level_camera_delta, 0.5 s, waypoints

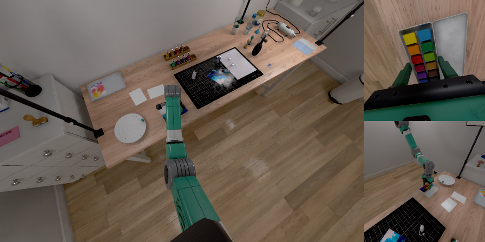R -43 703 328, 0 100 0, -53 0 85, 67. Base. Camera 1527, 0 93 36, 100 0 0

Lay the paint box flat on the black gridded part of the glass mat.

R501499502500500500490 B499366501
